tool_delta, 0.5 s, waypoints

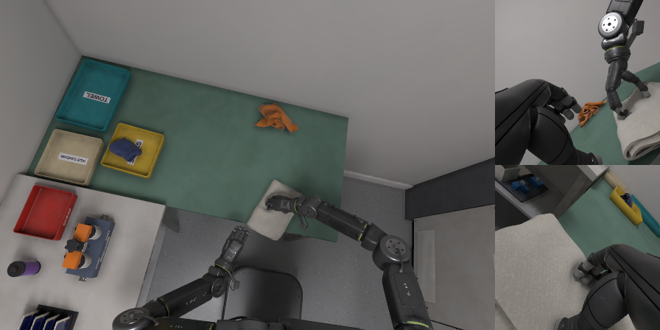R 254 1186 182, -2 100 0, -97 -2 24, 53, tips 12 7 104, 18 72 105, 3 73 105, -11 73 103, -23 73 92. L 100 1107 62, 32 73 60, -37 68 -63, 54, tips 12 -6 104, 18 -73 105, 3 -73 105, -10 -73 102, -23 -74 92. Base. Camera 1213, 10 95 30, 99 -11 0

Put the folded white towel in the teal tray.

R506500501500500482502t499498500i500501500m500501500r500500500l500499500 L620556570529467489501t500500500i500500500m500499500r500499500l499499500 B500500500
